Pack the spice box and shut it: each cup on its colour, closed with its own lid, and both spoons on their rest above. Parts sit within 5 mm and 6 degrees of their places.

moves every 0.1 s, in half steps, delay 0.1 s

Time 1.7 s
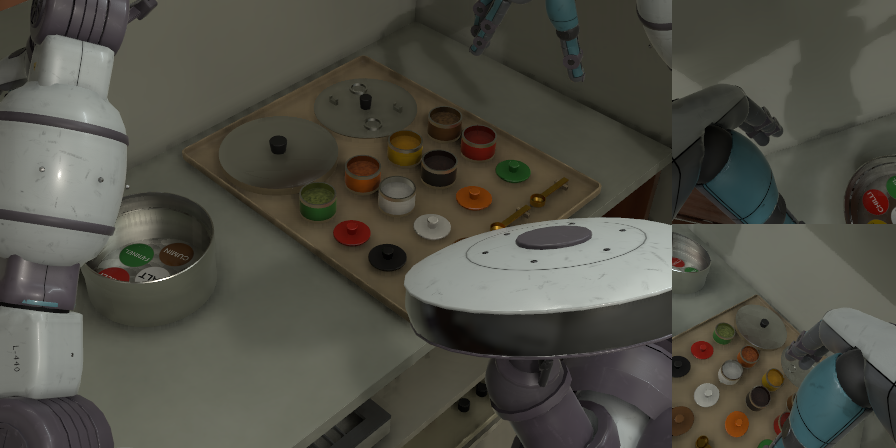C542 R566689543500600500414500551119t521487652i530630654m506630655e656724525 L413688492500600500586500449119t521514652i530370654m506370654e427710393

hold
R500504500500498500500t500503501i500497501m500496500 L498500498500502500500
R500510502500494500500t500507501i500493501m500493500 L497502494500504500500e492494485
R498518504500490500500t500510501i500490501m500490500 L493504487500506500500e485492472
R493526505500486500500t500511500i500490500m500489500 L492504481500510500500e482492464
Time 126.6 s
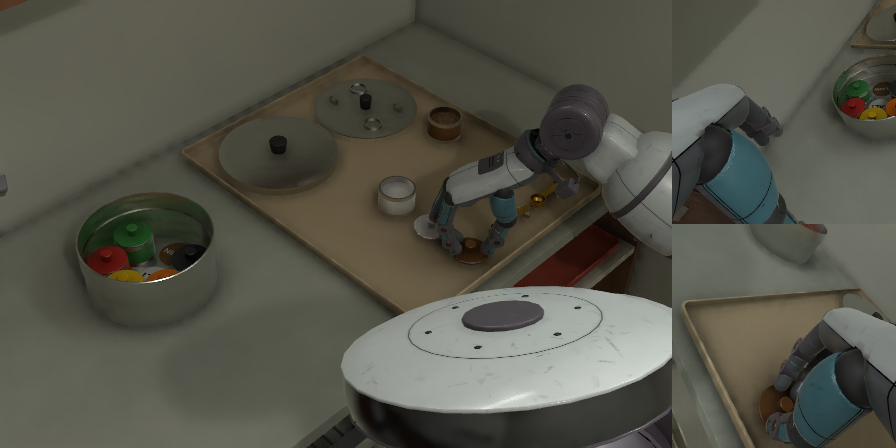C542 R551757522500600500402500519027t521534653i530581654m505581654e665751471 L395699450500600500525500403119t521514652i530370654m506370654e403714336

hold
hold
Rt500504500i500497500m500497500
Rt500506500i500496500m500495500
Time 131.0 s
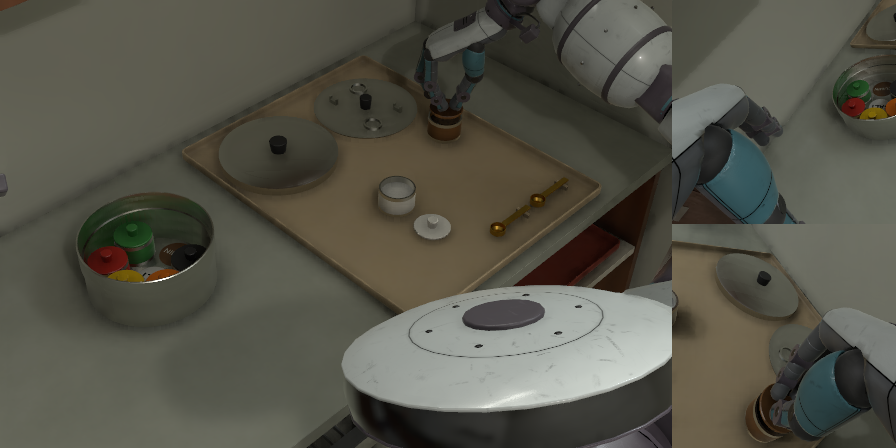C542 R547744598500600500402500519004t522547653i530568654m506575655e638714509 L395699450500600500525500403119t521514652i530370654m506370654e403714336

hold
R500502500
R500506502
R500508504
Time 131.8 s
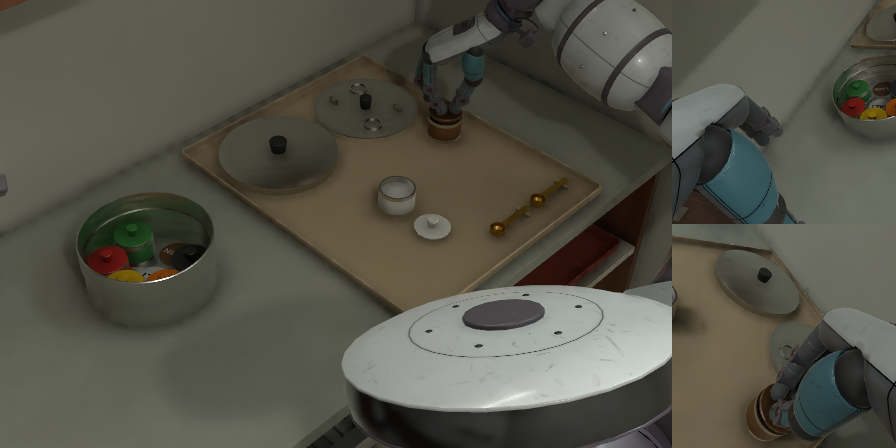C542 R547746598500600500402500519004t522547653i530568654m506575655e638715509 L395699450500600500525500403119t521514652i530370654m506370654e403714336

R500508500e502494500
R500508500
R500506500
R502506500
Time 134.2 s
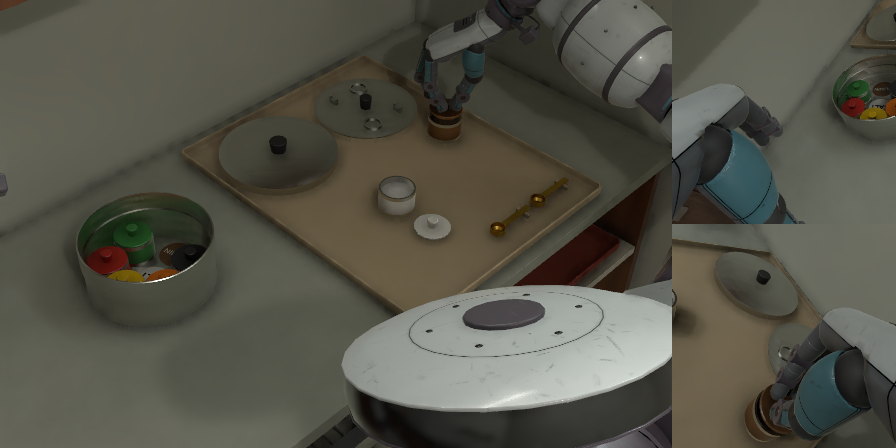C542 R547745598500600500402500519004t522548653i530568654m505575654e638714509 L395699450500600500525500403119t521514652i530370654m506370654e403714336

R500512498
R500510500
R500508500
R500508500
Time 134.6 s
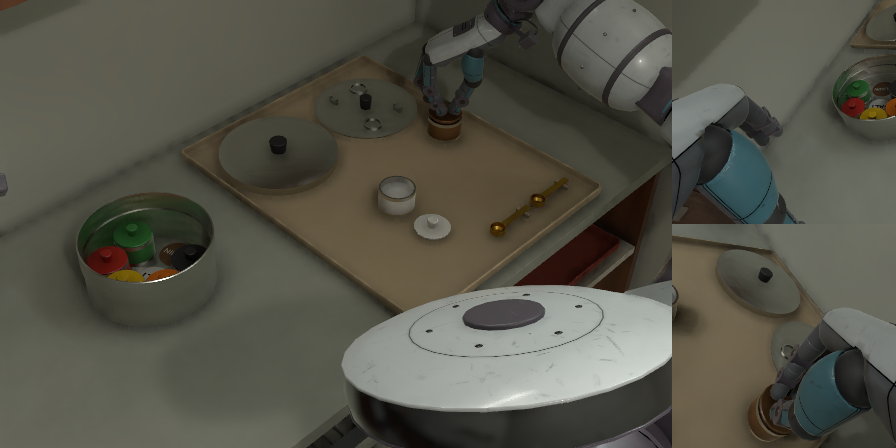C542 R547747598500600500402500519004t522548653i530568654m505575654e639714508 L395699450500600500525500403119t521514652i530370654m506370654e403714336

R500508500
R500508500
R500508500
R500510500
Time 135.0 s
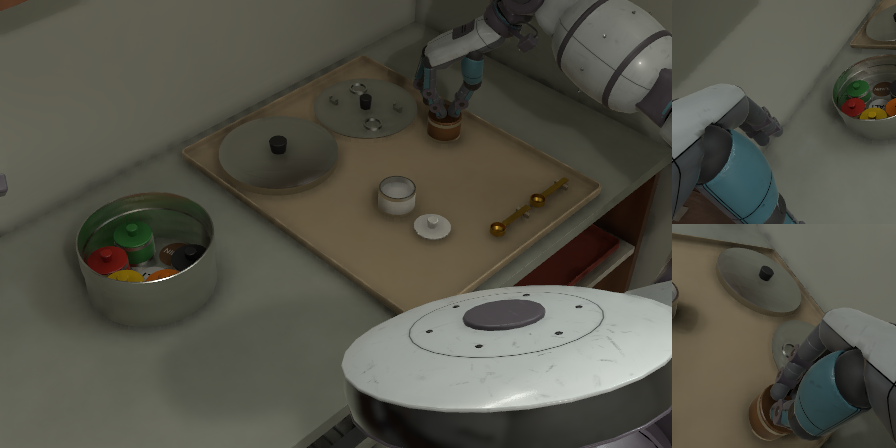C542 R547748598500600500402500519004t522548653i530568654m505575654e639714508 L395699450500600500525500403119t521514652i530370654m506370654e403714336

R502512500
R502516500
hold
R502518502
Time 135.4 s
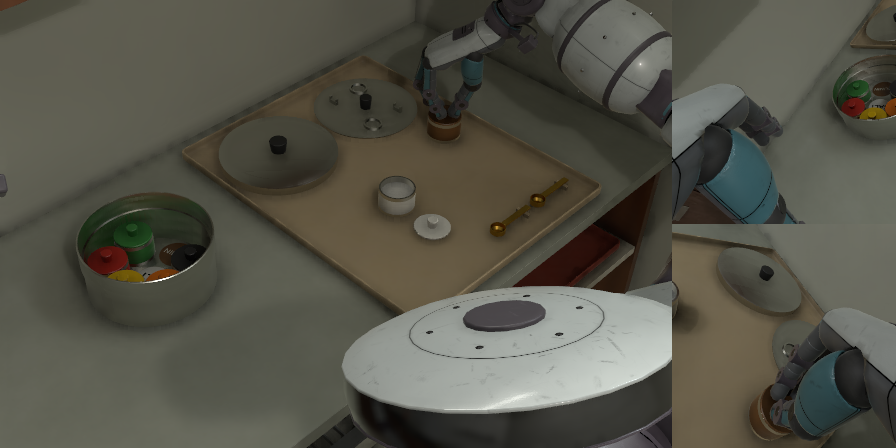C542 R547748597500600501402500519003t521548653i530568654m505575654e639715508 L395699450500600500525500403119t521514652i530370654m506370654e403714336

R500518502
hold
hold
R502512502
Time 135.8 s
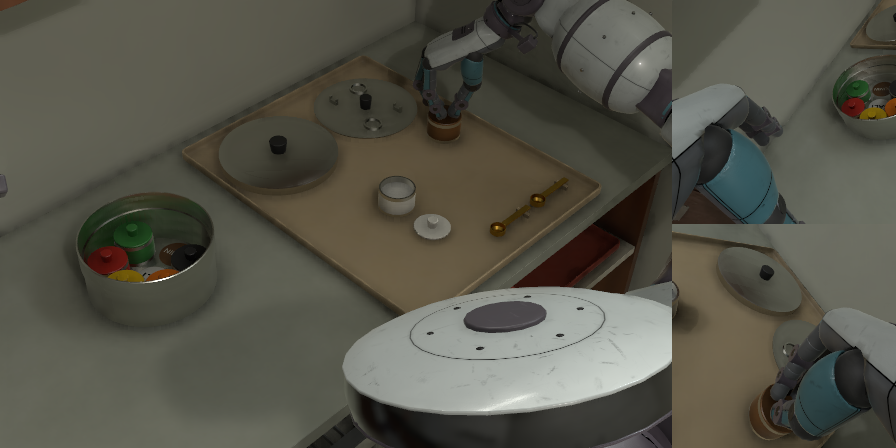C542 R547748597500600500402500519003t521548653i530568654m505575654e639714508 L395699450500600500525500403119t521514652i530370654m506370654e403714336

R502506500
R500502502t499510497m501492497
R500496502
R500492500
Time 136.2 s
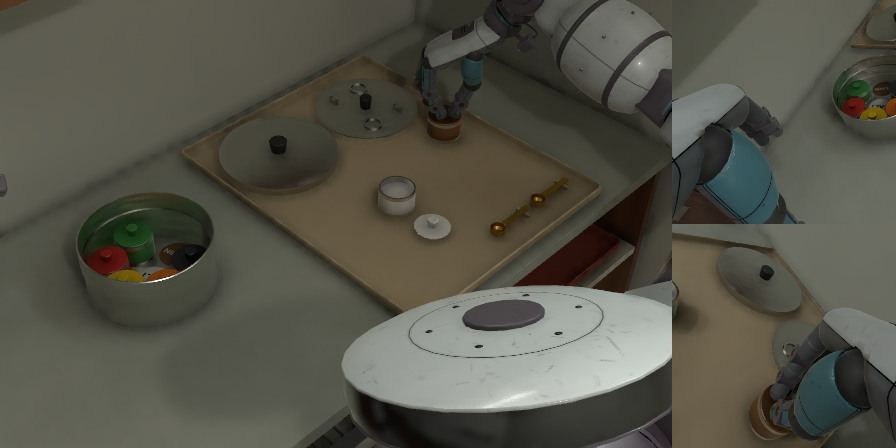C542 R547748598500600500402500519003t521548653i530568654m505575654e639715508 L395699450500600500525500403119t521514652i530370654m506370654e403714336

R500488500t498508497i499499500
R500484500t498506498m501493497
R500482500
hold
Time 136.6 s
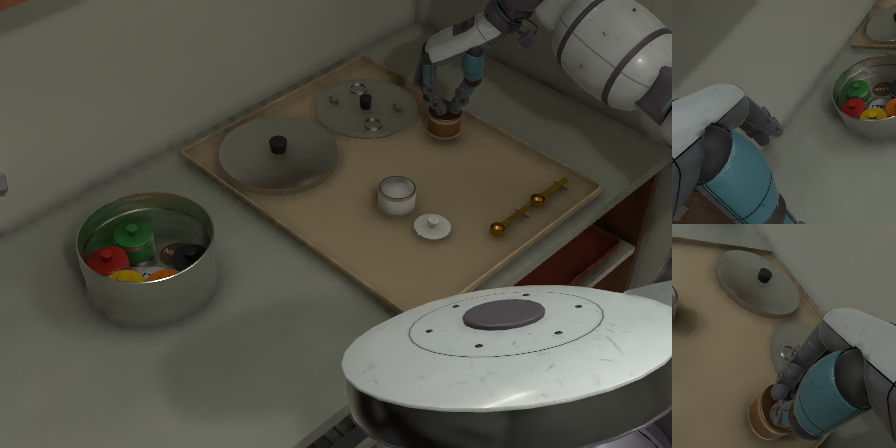C542 R547746598500600500402500519004t521548653i530568654m505575655e638714509 L395699450500600500525500403119t521514652i530370654m506370654e403714336

hold
hold
Rt499509497i500498499
Rt499510497
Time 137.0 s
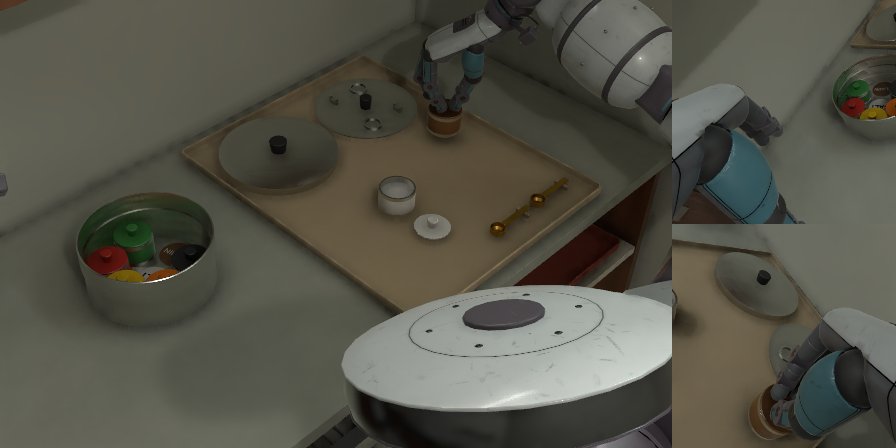C542 R547745598500600500402500519004t521547653i530568654m506575655e638714509 L395699450500600500525500403119t521514652i530370654m506370654e403714336

R500496500t499511496i500497499m501492497
R500490498
R500482498
R500474498
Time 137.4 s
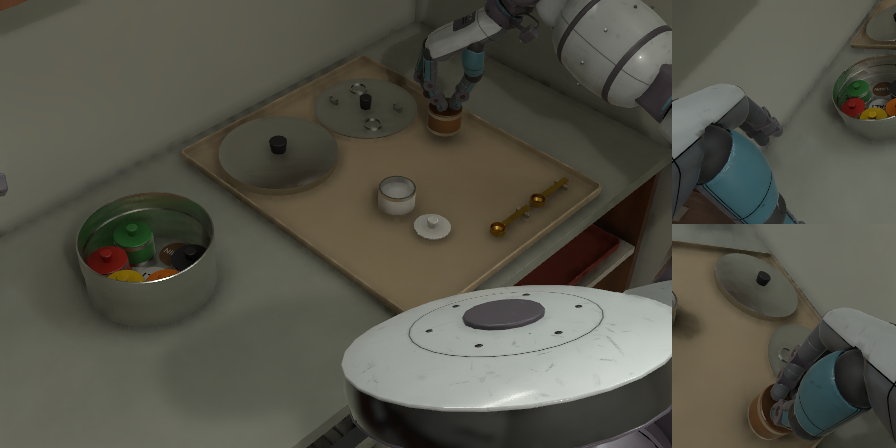C542 R547744598500600500402500519004t521548653i530568654m506576655e638714509 L395699450500600500525500403119t521514652i530370654m506370654e403714336

R498462500
R496448500
R492438495
R487434490
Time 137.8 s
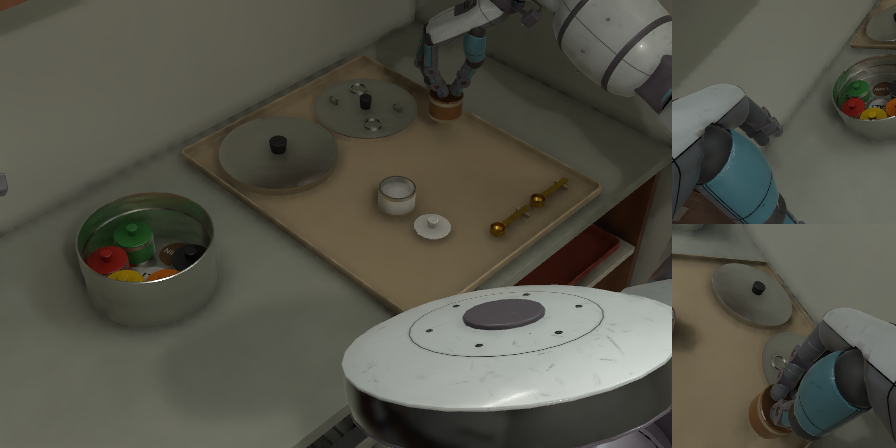C542 R547735597500600500402500519004t521548653i530568654m506576655e637712510 L395699450500600500525500403119t521514652i530370654m506370654e403714336

R474440479
R452450464
R435468452500498500500
R427484450
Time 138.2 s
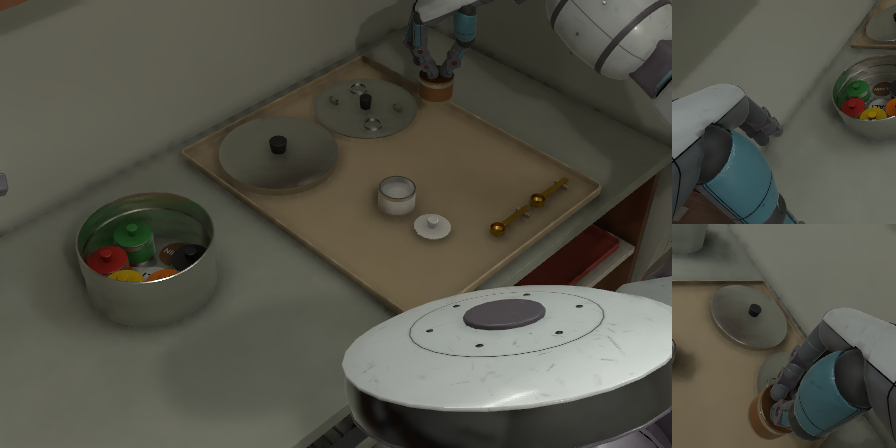C542 R540724592500600500402500519004t521548653i530568654m506576655e635709511 L395699450500600499525500403119t521514652i530370654m506370654e403714336

R427494450498498500500
R427500450
R429502450500498500500
R429500450
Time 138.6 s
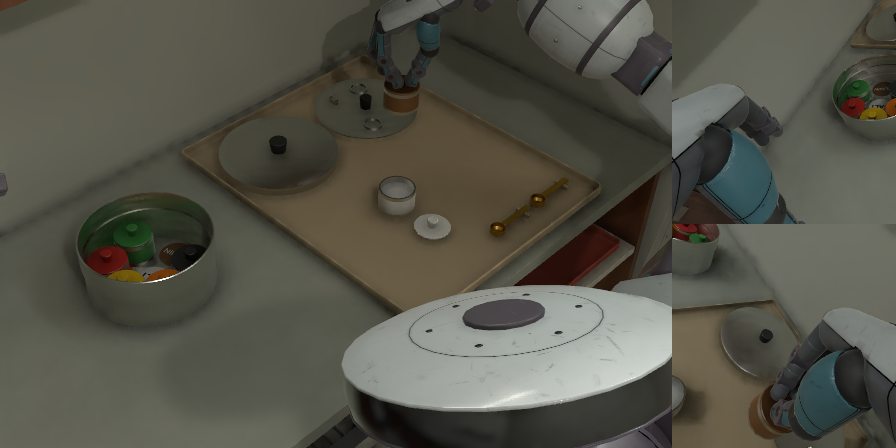C542 R527723583501600500402501518004t521548653i530568654m506576655e632706513 L395699450500600499525500403119t521514652i530370654m506370654e403713336

R429498450500498502500
R427500450500496502500
R427502448
R425500447
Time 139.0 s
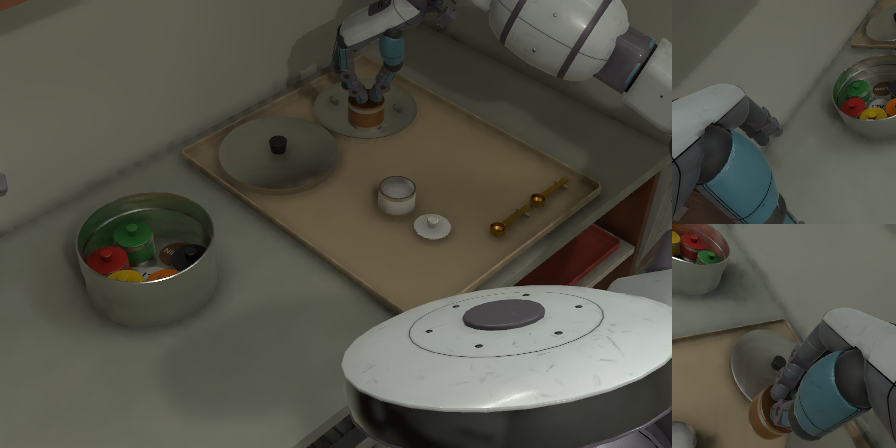C542 R511723571501600500401501516004t521548653i530568654m506576655e629701514 L395699450500600499525500403119t521514652i530370654m506370654e403713336

R425500447
R425500447500498502500
R427500450e466472514
R427498452500498502500
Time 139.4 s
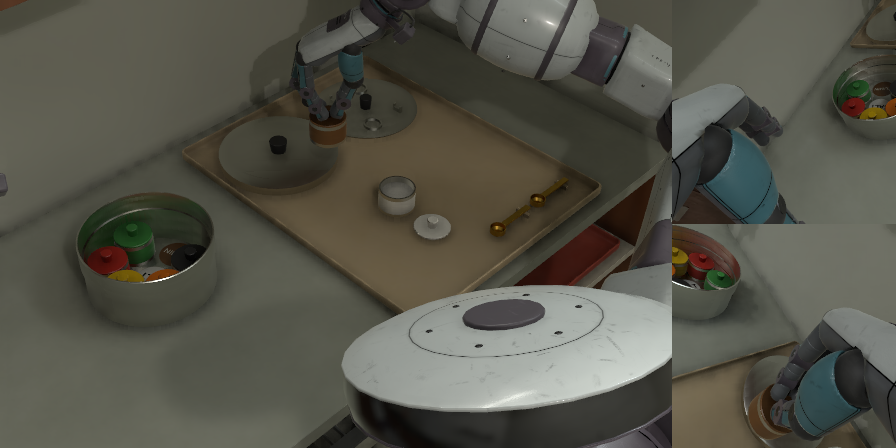C542 R495723561501600500401501515004t521548653i530568654m506576655e624695517 L395699450500600499525500403119t521514652i530370654m506370654e403713336

R427500450
R429498450500498502500
R429498448
R430498446500498500500e454470511
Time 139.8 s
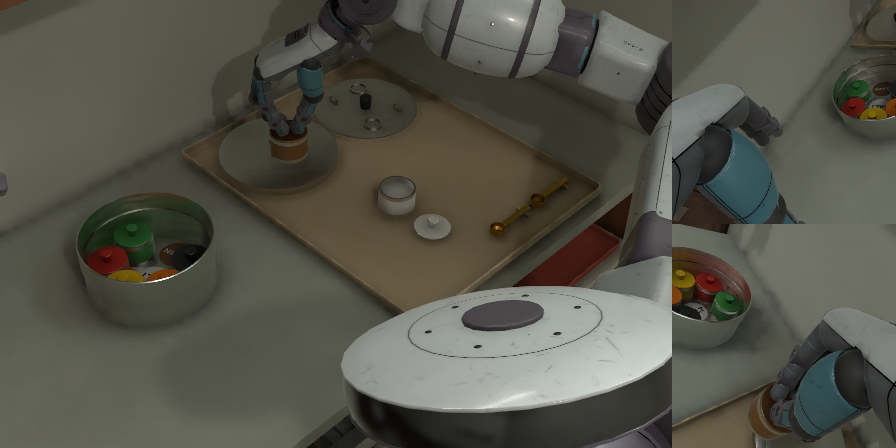C542 R481723550500600500401500514004t521548653i530568654m506576655e616688519 L395699450500600499525500403119t521514652i530370654m506370654e403714336

R428498446500498500500
R428500446
R426498445500498502500
R426500445
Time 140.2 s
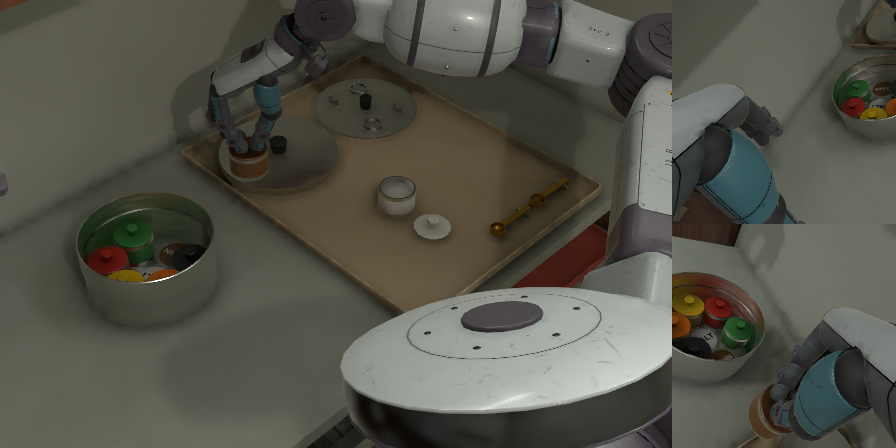C542 R466723539501600500401501513004t521548653i530568654m506576655e605681521 L395699450500600499525500403119t521514652i530370654m506370654e403714336

R429500448500498502500
R433500450e443474506
R441500455500498502500
R448502460
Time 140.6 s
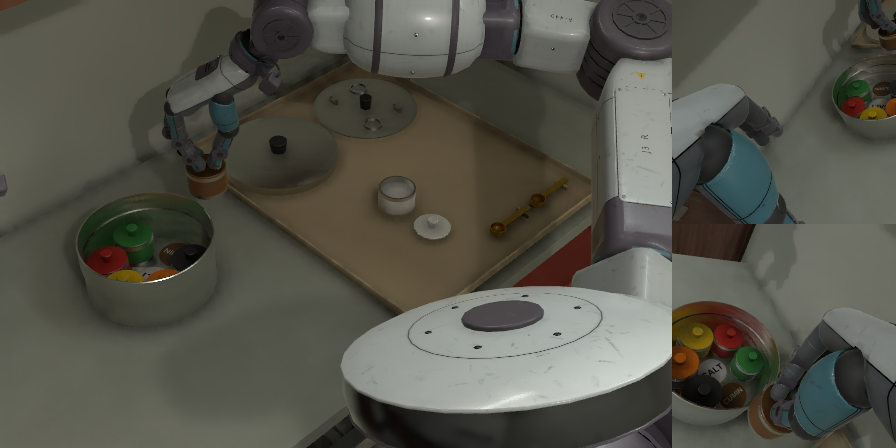C542 R452723529500600500401501512003t521548653i530568654m506576655e593673522 L395699450500600499525500403119t521514652i530370654m506370654e403714336

R455502467
R461498473500498500500
R470500481
R478500483
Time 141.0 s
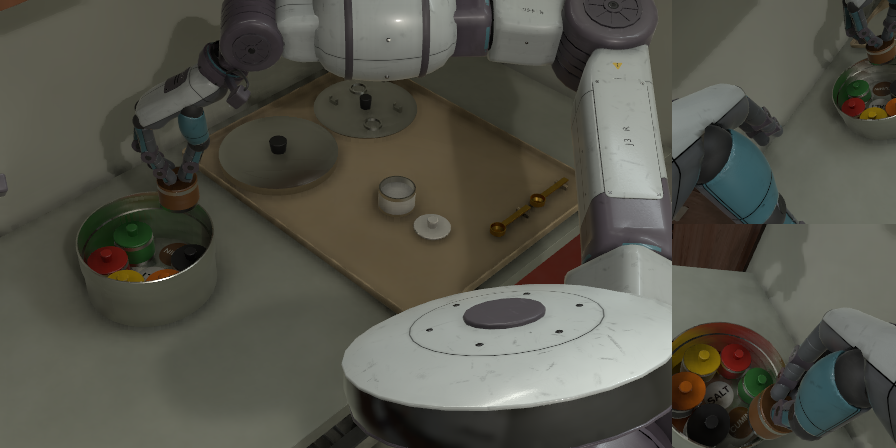C542 R443723522501600500401501510003t521548653i530568654m506576655e584669522 L395699450500600499525500403119t521514652i530370654m506370654e403713336

R487500488
R495498493500500502500
hold
R500500500
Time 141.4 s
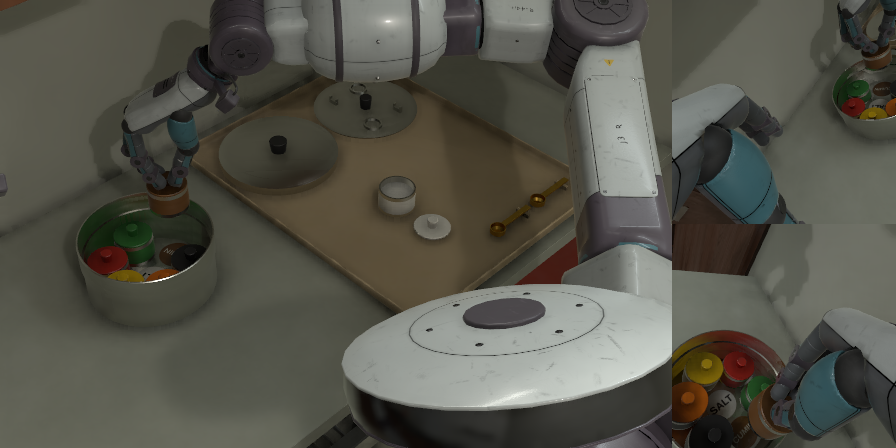C542 R441723520500600500401500510003t521548653i530568654m506576655e581667522 L395699450500600500525500403119t521514652i530370654m506370654e403713336

hold
hold
R500504502
R500510502
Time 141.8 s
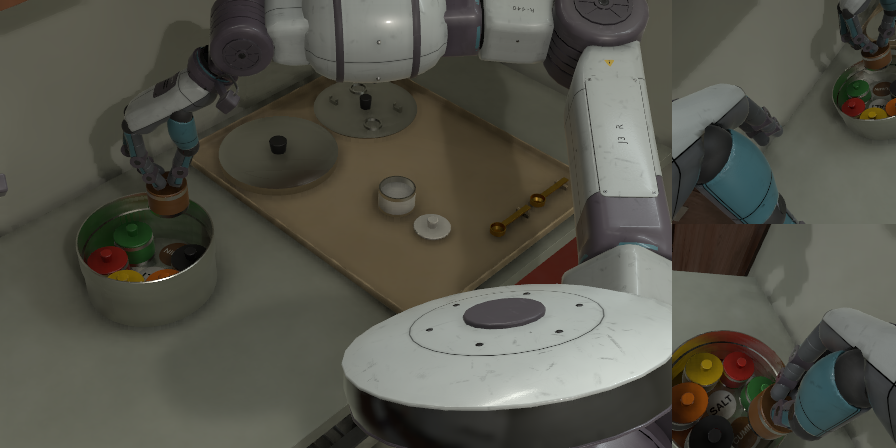C542 R441723520500600500401500510003t521548653i530568654m506576655e581668522 L395699450500600500525500403119t521514652i530370654m506370654e403713336

R500520502
R500528502
R498534500
R498534500
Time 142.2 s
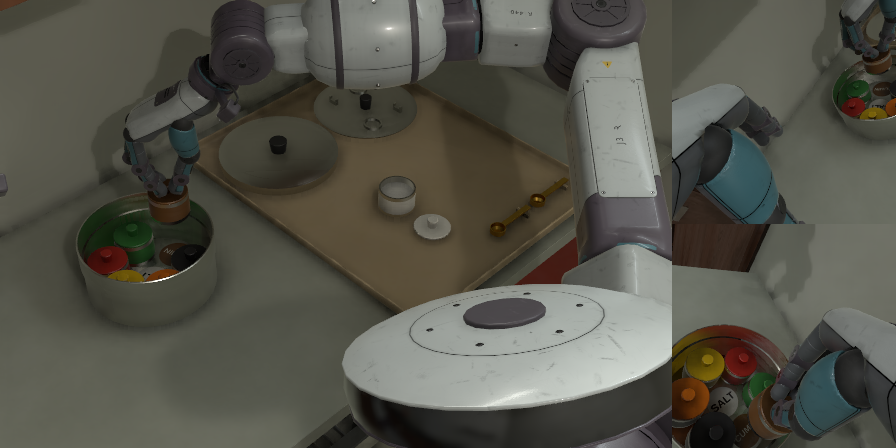C542 R441728521500600500401500510003t521548653i530568654m506576655e581668522 L395699450500600500525500403119t521514652i530370654m506370654e403713336

R498532498
R500528498
R502526498
R502524500
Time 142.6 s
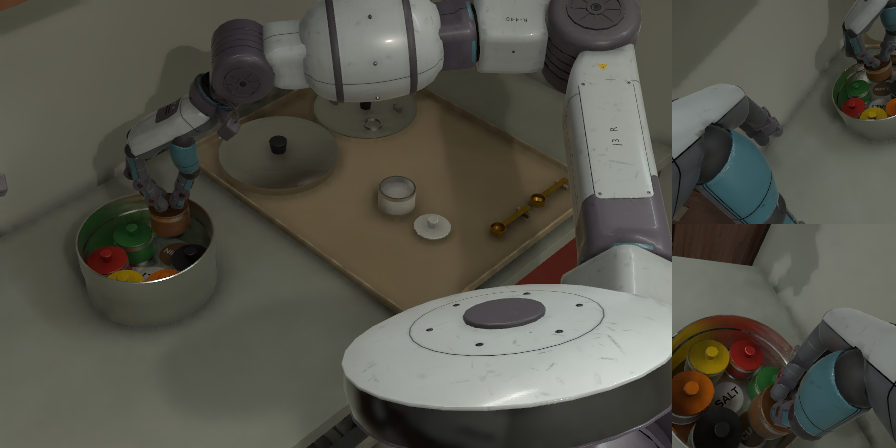C542 R440734520500600500401500510003t521548653i530568654m506576655e580670523 L395699450500600500525500403119t521514652i530370654m506370654e403713336

R502520500t500510497i500498499m500491496
R500516500
R500512500
R500508500
